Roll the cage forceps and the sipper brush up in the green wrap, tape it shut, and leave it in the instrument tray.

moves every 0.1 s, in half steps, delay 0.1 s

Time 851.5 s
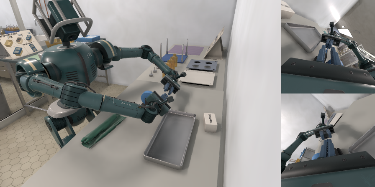C529 R528617454543512589566564460001e436580396 L532615461471497404427436524018e506591571

R501498501497496500500 L502500509501498499506
R503498503493494501500 L502500517506496497513
R503498503490492504500 L503502521509494498500
R503498503491492505500 L503502521509494498508
R503498503490492504500 L503502521509496498500
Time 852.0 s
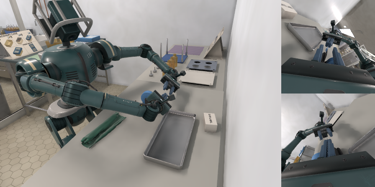C529 R529616455538518591567563460001e438579400 L533616465475502403425436518038e504589575

R503498503490492504500 L503500521510496496506
R503500503491492502500 L502500520510496496500
R504500502491492502500e510510517 L502500520509494498506
R503500503491492502500e510512520 L503502521509494498500
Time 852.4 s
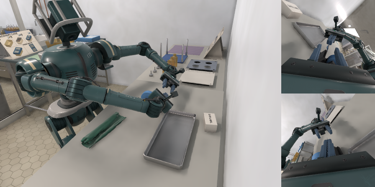C529 R529616455531526591568561459001e440579404 L533616469478509403424437511050e501586578

R501498501490492504500e512508522 L505502523509496498500
R503498503490492504500e513510529 Le492490510
R503500503491492505500
R504500504493492504500
